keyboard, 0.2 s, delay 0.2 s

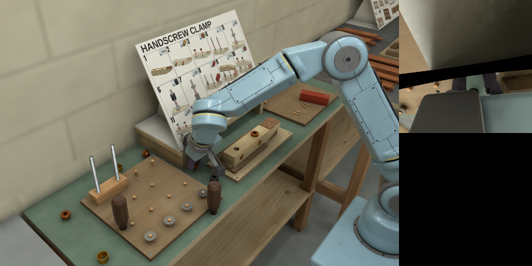R -18 645 773, -23 95 20, 66 0 75, 22. Base. Camera 665, 0 57 82, 100 0 0

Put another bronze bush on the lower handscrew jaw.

> d10 r26 w2 x22
